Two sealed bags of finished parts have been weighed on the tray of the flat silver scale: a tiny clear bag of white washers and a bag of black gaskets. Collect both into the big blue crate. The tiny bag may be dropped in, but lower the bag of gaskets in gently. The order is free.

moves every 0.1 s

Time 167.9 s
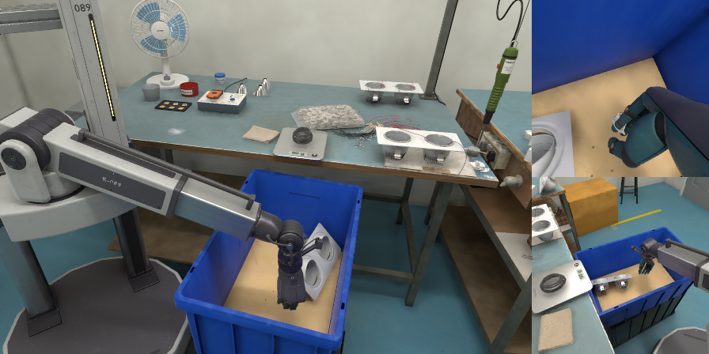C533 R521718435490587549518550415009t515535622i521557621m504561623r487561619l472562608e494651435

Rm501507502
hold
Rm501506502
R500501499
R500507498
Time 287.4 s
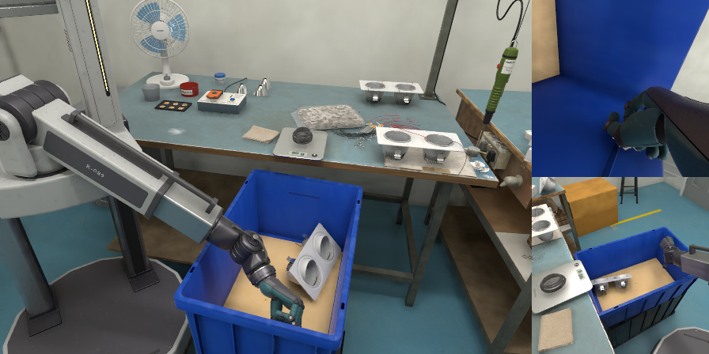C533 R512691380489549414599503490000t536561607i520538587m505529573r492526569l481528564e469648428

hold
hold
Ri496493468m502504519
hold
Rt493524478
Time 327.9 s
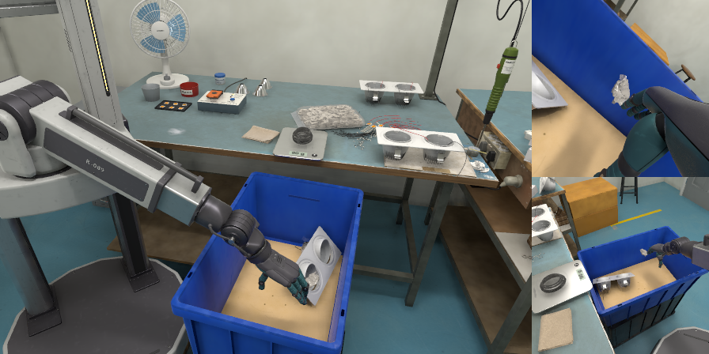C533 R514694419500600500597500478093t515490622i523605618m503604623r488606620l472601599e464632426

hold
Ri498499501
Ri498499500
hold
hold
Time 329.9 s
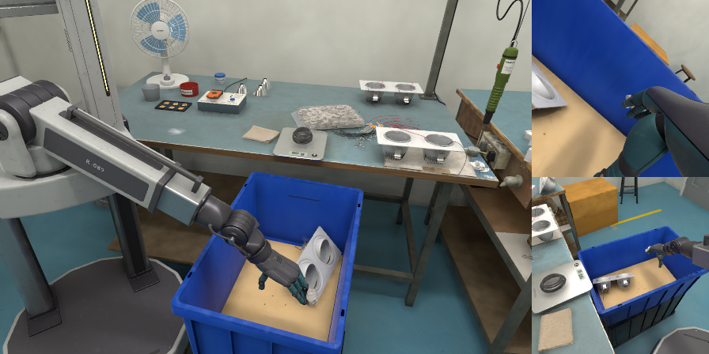C533 R514694419500600500597500478093t515490622i523609617m503599624r488606620l472601599e464632426

hold
Ri496491503m503509498
Ri496489504m503510498
Ri495487504m503512497
R500499499i495484505m502513497
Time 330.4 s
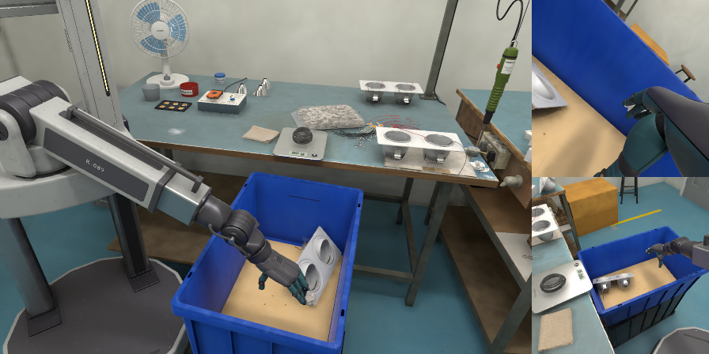C533 R514694419500600500597500478093t515490622i522609617m504599624r488605620l472601599e464632426

Ri495483505m502514496e500500500
Ri496482505m502516496r499500500e499502500
Ri496479506m502519495e499502500
Rm502522495r499501499e499502500
R500498499m502524494e499502500
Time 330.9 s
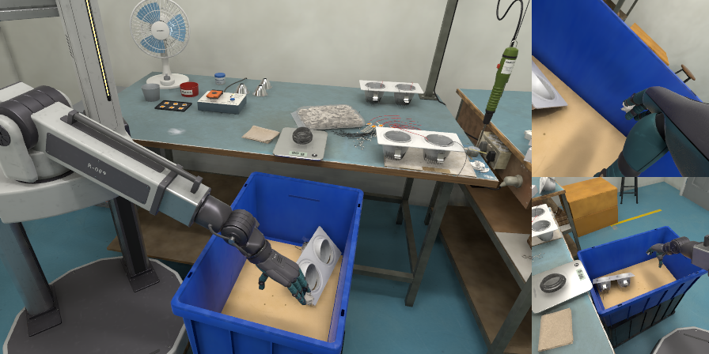C533 R514694419500600500597500478093t515490622i523609617m504597624r487604620l472601599e464633426

Ri495479506m502525494e498504501
Rm503522493e499503501
Rm504519494e498504501
R499500499r501500500e498504500
Rm500493503e499503501
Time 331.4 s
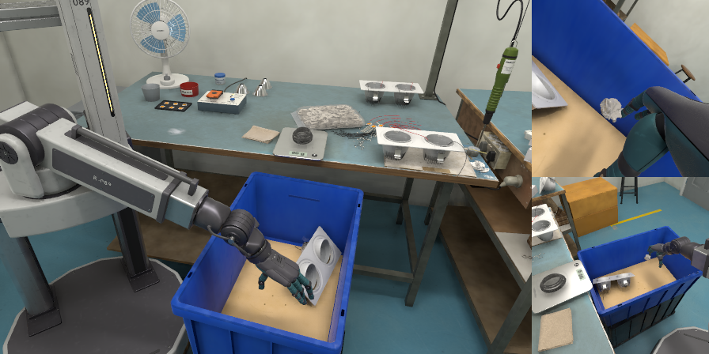C533 R513694419500600500598500478093t515490622i518589622m506622617r487606619l472601599e463634427

R500501499i500502499m498485505
Ri500503499m498485505e501502501
Ri501504499
Ri502505499
Ri502507499
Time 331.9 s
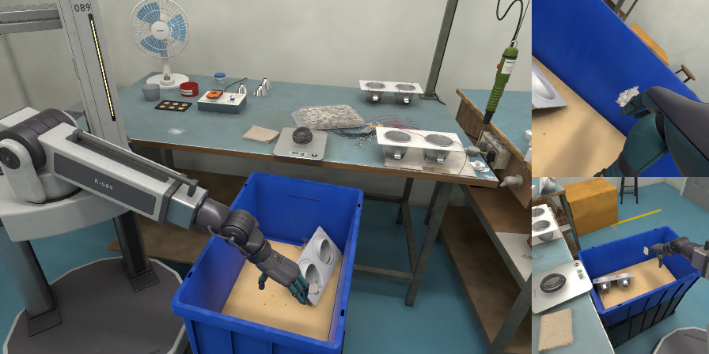C533 R514694419500600500598500478093t515490622i520595621m504606623r488606619l472601599e463635427

Ri502507498m500499500
Rm500499500
Ri500501499
Ri498498501
Ri496493502m502504499
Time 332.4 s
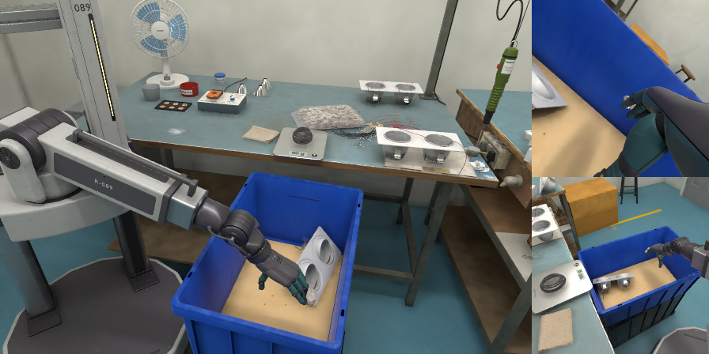C533 R514694419500600500597500478093t515490622i524605618m502600624r488606619l472601599e463635427

Ri496490503m503506499
Ri495488503
Ri495487503m503509498
Ri494486503m504510498
Ri494487503m504512498
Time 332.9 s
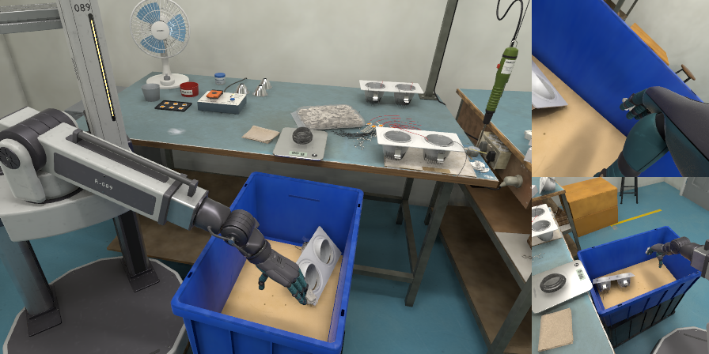C533 R514694419500600500597500478093t515490622i524601619m502599624r488606619l472601599e463635427

R500499500501501500500t500503500i496496501m503506498r500497500l500499501
R502499502504505502500t500504500i496496501m502504498l500498501
R504499504507509504500t500502500i497501500m502502499r500497500
R505498505510512505500t500503500i497501500m502499500r500495500l500498501
R505497506511513506500t500504500m502496500r500494500l500497502
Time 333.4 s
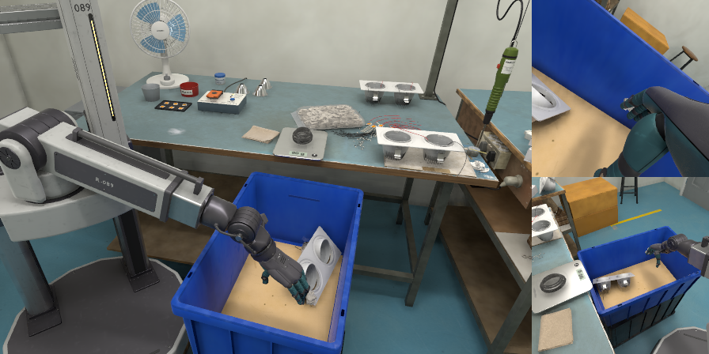C533 R515693421495599512593509464092t515494622i524605619m502597623r488600619l472599600e466634427

R506497507511514506500t500504500i497499500r500494500l500495503
R506498507511514506500t500506500m502497500r500494500l500494503
R505498506511514506500t500508500m502496500r500494500l500497501
R505499506511514506500t500510500m501496500r500494500l500496501
R505500507512513506500t500509500m500500499r500498500l500498501
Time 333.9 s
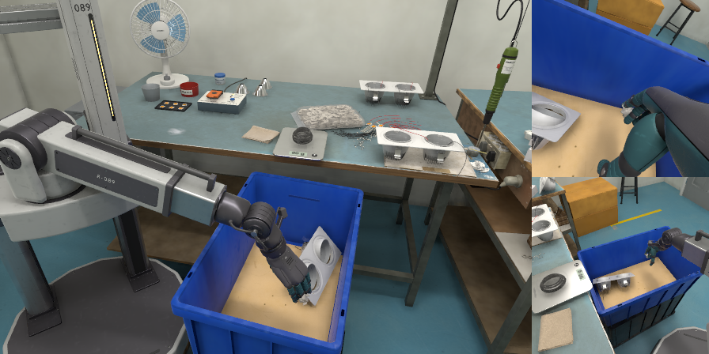C533 R518692426490593535578529445075t515505622i522606618m504585623r488589619l472591603e474631426

R505500507512513506500t500503500i499493502m500499499r500499500l500497501
R505501506511514506500t500497500i500496502m500498500r500497500l500503499
R505502506511514506500t500499500i500493503m500496501r500494500l500501500
R505504506511514506500t500504500i500492503m500496501r500491500l500498501
R504505505511514506500t500509500i499490503m500496501r500490500l500493502
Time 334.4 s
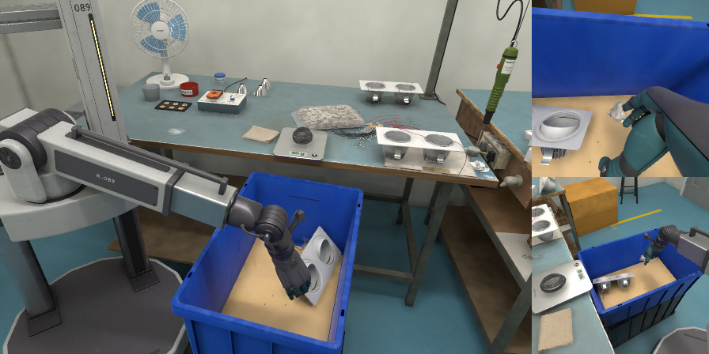C533 R521693431492582556558550435064t515509622i522598621m504578623r488582619l472590604e481632424

R503507505511514506500t500509500i499490502m500495500r500489500l501491503
R502509504511514506500t500507500i499490502m500494500r500489500l501491502
R502510503511513506500t500505500i500502500m500494500r500493500l500493502
R502510502511513506500t500505500m500493500r500495500l500493501
R501511501512514506500t499506500r500495500l500492501
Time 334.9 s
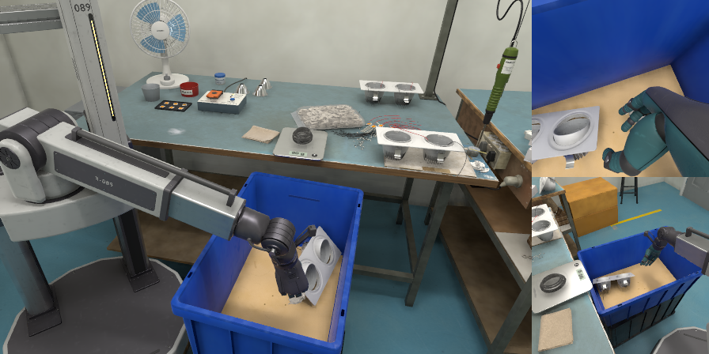C533 R522698434500568573534569436047t516519622i521594622m504568623r488569619l472577607e486637420

R500511500512514506500t499506500m500494500l500491501
R499511499511514506500t500507500m500495500r500495500l500491501
R499511499511514506500t500508500m500495500r500495500
R499512499511514506500t500510500m500496500r500495500l500495500
R499512498511514506500t500502499i500498501m500499500r499507500l500507499
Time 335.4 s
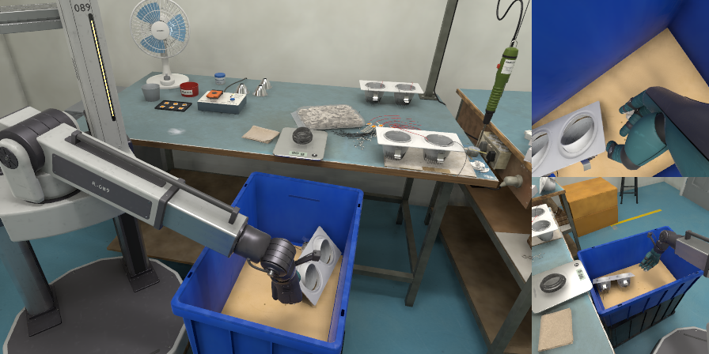C533 R523704434515552584509584447032t515531622i521596621m504560623r488561619l472566608e486645415

R499511498511513506500t501507497i499493501m500497499r499510500l500507500
R498511499511513506500t500502499i500498500m499500500r500497500l500494500
R498512499511514507500t500502501i499496501m500501501r500495500l500494500
R499512498510512506500i500493501m500502501l501493500
R499511499506507503500t500502501i500489502r500498500l501497500
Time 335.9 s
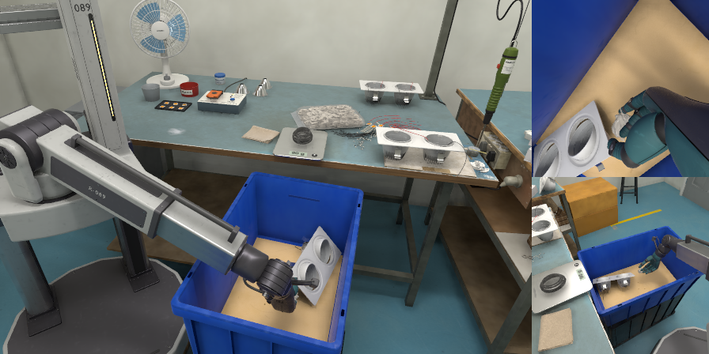C533 R522710434531538587488593464026t515533622i521591622m504558623r487562619l472564608e485654409

R499510500i500491501
R500510499i500492500
R500511499500500500500i499492500
R500511499i500490500
R500510499i500490500
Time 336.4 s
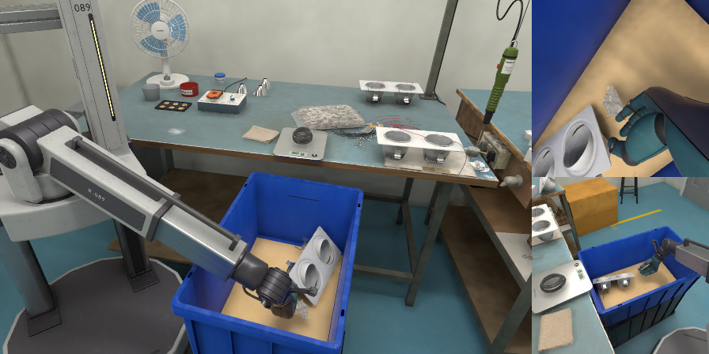C533 R523716434531537587488593465018t515535622i521577623m504559623r488560619l473562608e485660409

R500507499i500489500
R500504500i500488500
R500502500i500491500
Ri500493499
R499500499t500504498i499495499m500501500r500498500l500498500
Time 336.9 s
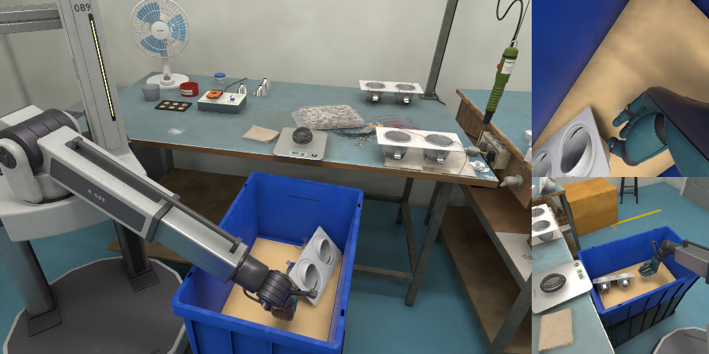C533 R523718434531537587488593465010t515535622i522565623m504557622r488560619l473562608e485662409

Rt499500500i499492499m500504502r500500501l500499500
Ri499492499r500501500
Ri499491498m500506502r500501500l500501500
Rt500499500i498490498m500508503
Ri498489498m499510504
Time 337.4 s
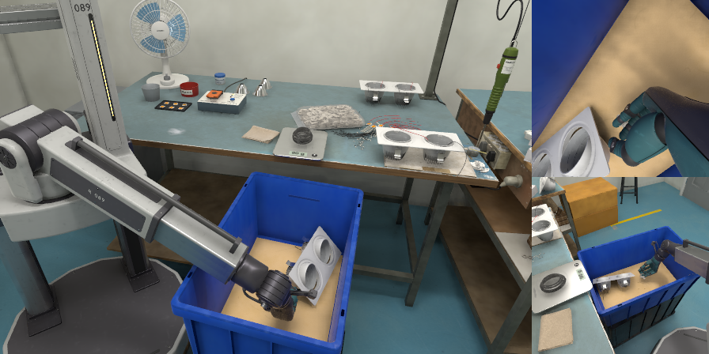C533 R522718434531537587488593465009t515535622i522566623m504553620r488560619l473562608e485662409

Ri498488497m499512504
Ri499486497m499513505
Ri499485496m499515505
Ri499484496m499517506
Ri498483496m499518506
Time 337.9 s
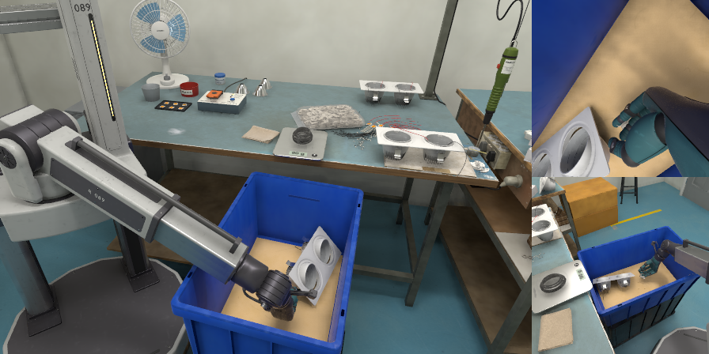C533 R522718434531537587488593465009t515535622i523566623m504553620r488560619l473562608e485662409

Ri498482495m499519506
Ri497480495m500520506
Ri497479494m500520506
Ri498480494m500520506
Ri498479494m500522507
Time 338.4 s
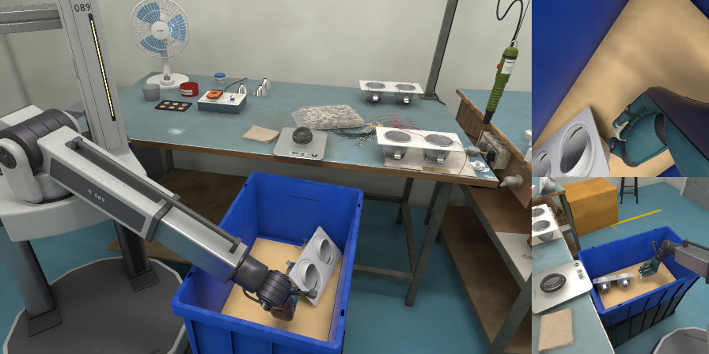C533 R522718434531537587488593465009t515535622i522565623m504553620r488560619l473562608e485662409

Ri498477493m500524507
Ri498476493m499526508
Ri499475492m499529508
Ri500474492m499531508
Rm499533509
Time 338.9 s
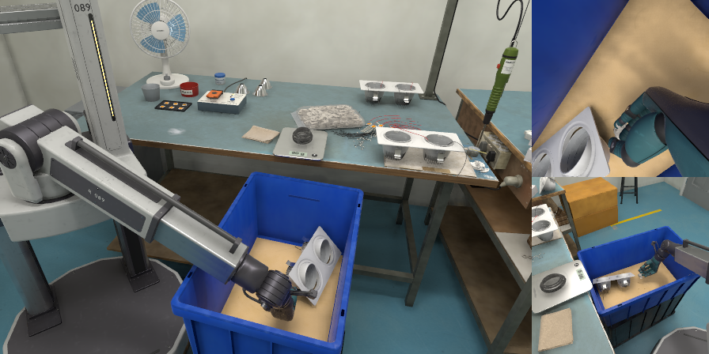C533 R522718434531537587488593465008t515535622i520565623m504551619r488559619l473562608e485662409

Rm499535509
Rm499537508
Ri499475492m499539508
Rm499540508r499502501
Rm499541508
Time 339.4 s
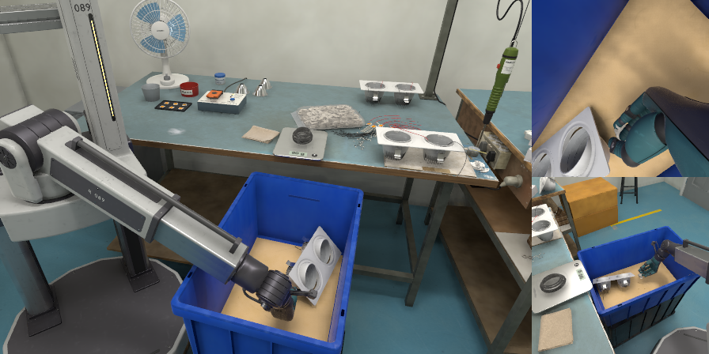C533 R522718434531537587488593465008t515535622i519564623m504552620r487560620l473562608e485662409

Rm499542508
Rr500501500
hold
hold
Rm500541507
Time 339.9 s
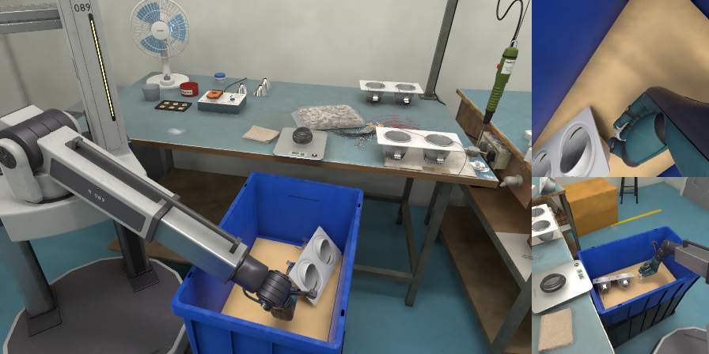C533 R522718434531537587488593465009t515535622i519564623m504555621r487561620l473562608e485662409

Ri501474492
Rr501500500
Rm501540506
hold
hold
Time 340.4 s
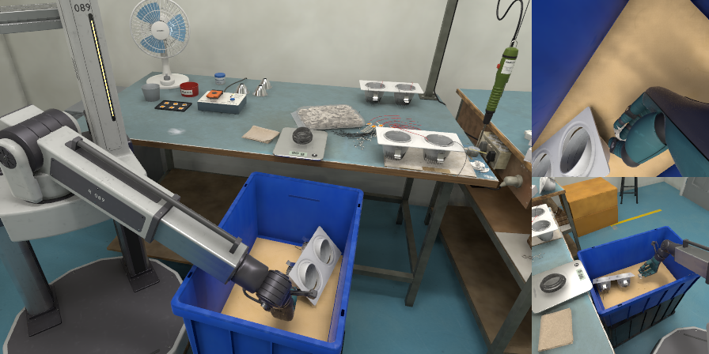C533 R522718434531537587488593465009t515535622i519564623m504555621r488560620l473562608e485662409

Rm502540507
hold
hold
Rr499500500
hold
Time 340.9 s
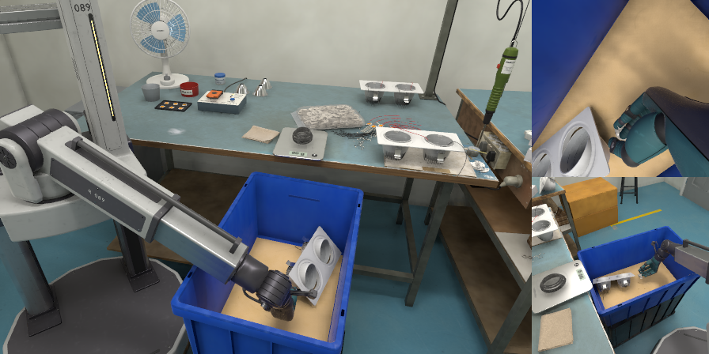C533 R522718434531537587488593465009t515535622i519564623m504555621r488560619l473562608e485662409

hold
hold
hold
hold
Ri500473491
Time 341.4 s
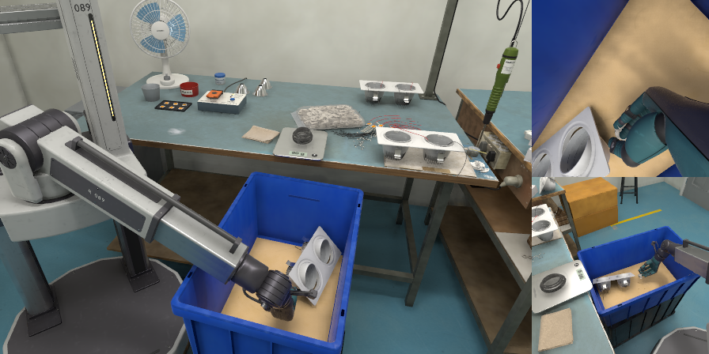C533 R522718434531537587488593465009t515535622i520564623m504556621r487560619l473562608e485662409

hold
hold
hold
Rm499501499
Ri499502501m499513494
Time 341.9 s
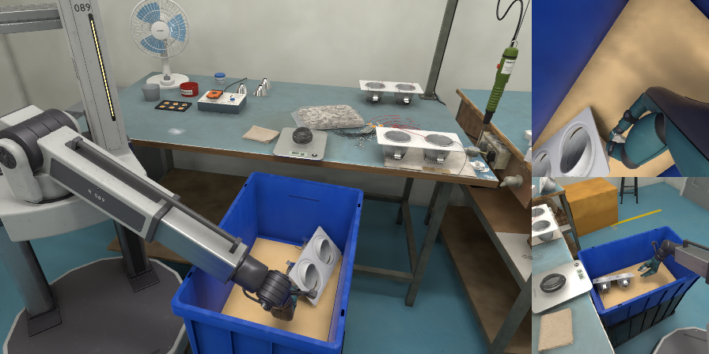C533 R522718434531537587488593465022t516530623i521541616m505592627r487560619l473562608e485662409

Rt500504499i500507503m499506495
Rm499500497
Rt498503499i500504502m499491500
Rm499489500
Rm500489500
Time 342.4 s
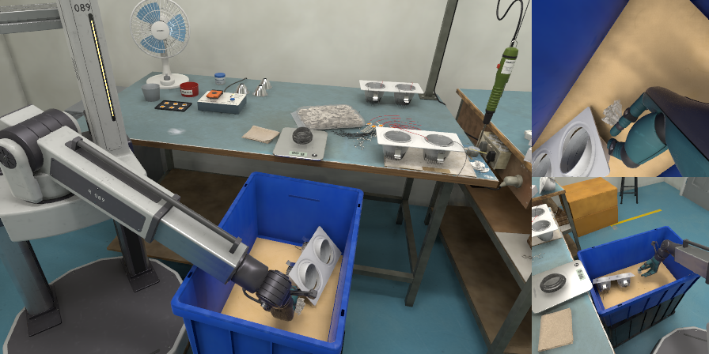C533 R522718434531537587488593465021t515533622i521549619m504590623r487560619l473562608e485662409

Rm500489500
Rm500489500
Rm500489500
Rm501489500
Rm501489500
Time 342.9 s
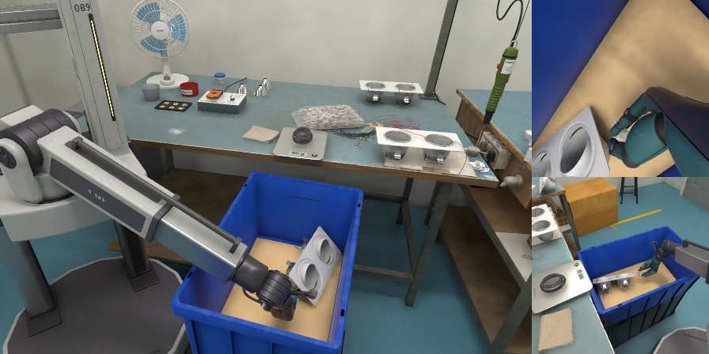C533 R522718434531537587488593465013t515533622i521549619m504574624r487559619l473562608e485662409

Rm500488499
Rm500487499
Rt500502500i500512503m500489499
Ri499515504m500490499r500502501
Ri499514503m500492498
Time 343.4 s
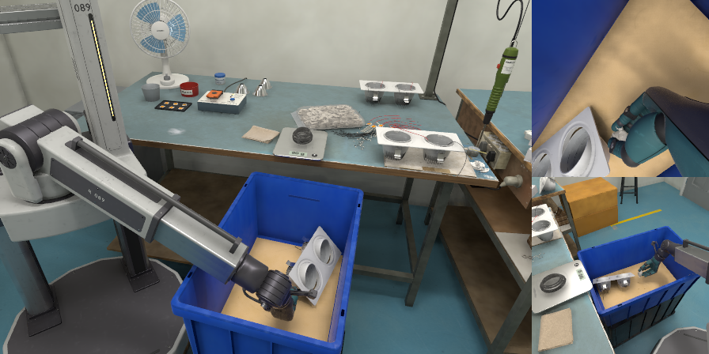C533 R522718434531537587488593465011t515535622i521560622m503563624r488557619l473562608e485662409

Ri498508502m500492498r500504501
Rm501494498
Ri499502500
Ri499501500r500499500
Rt498502499
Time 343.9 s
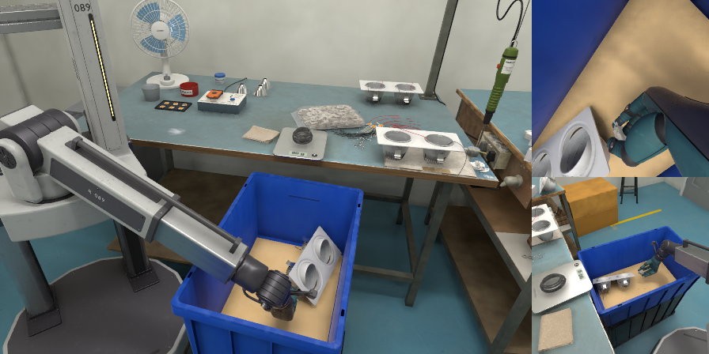C533 R522718434531537587488593465011t516535622i522563623m503559623r487561620l473562608e485662409

Ri498501500
Ri498501500
Ri498499500
Rt498498500i498501500m502500500r500503500l500502500
Rt498494500i497504501m502504500r500506500l500506500
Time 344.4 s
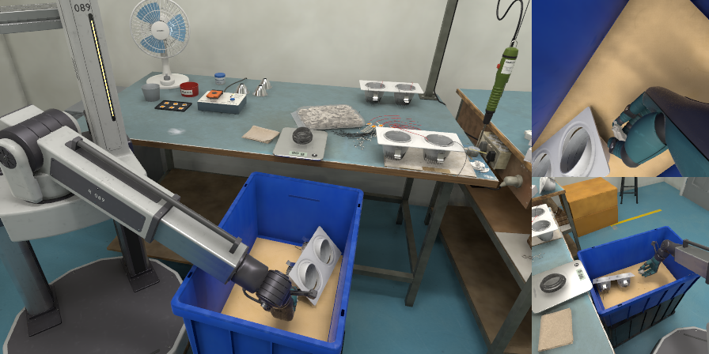C533 R522718434531537587488593465012t516534622i522564623m504559622r487562620l473563608e485662409

Rt498490499i497508500m502510500r500509500l501507500
Rt498486499i496512499m503514500r500509500l501508500
Rt498483499i496513498m503519501r500510500l500509499
Rt500486500i496511498m503524502r500511500l500509499
Ri497509497m502526501r500512500l499512498
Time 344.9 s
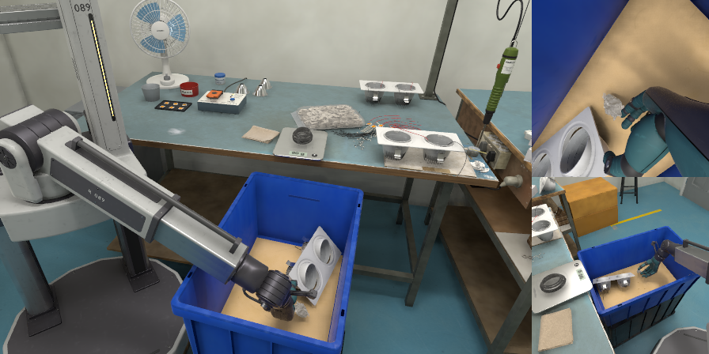C533 R522718434531537587488593465054t514514621i519592621m507574621r487577620l473577607e485662409

Rt501496501i498501499m502524501
Ri498492500m502522500l499506499
Rt501500500i498485502m500520500
Ri499479503m499520501
Ri499476504m498520502
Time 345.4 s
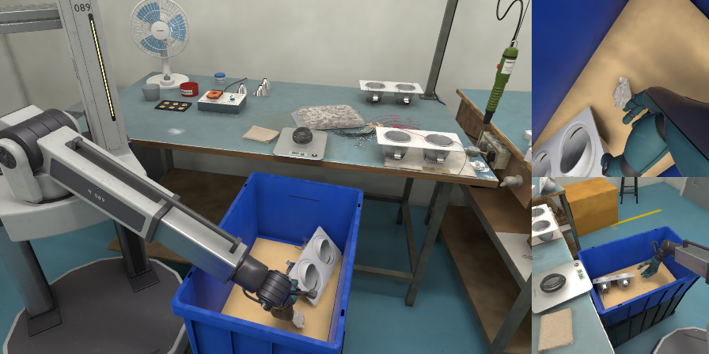C533 R522718434531537587488593465064t515512621i518602619m508581620r487584620l472584606e485662409

Ri500472504m497520502
Ri500468504m497522502
Ri500466502m496523501
Ri500465501m496525501
Ri500465500m494528501
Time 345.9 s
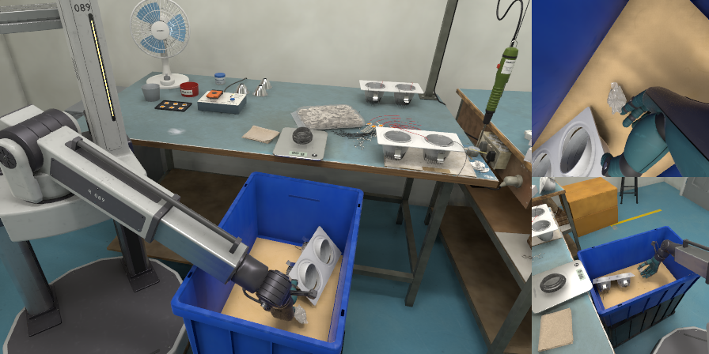C533 R522718434531537587488593465058t515512621i521592622m504578622r487584620l472584606e485662409

Ri500464499m495529500
Ri498467497m497528499
Ri499493499m502498500
Ri500510502m503482501
Ri500517502m503481500
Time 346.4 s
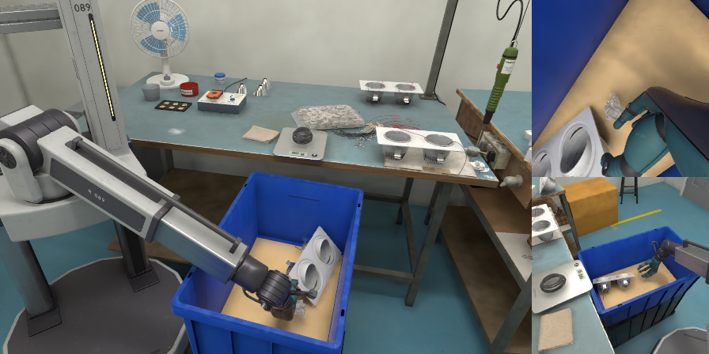C533 R522718434531537587488593465052t515512621i520566622m503591624r487584620l472584606e485662409

Ri501518501m502488499
Ri501515500
Ri501498500m501499500r500498500l500498500
Rt500504500i500489500m500497500r500495500l501495501
Rt500507500i499487500m500494500r500492500l501492502
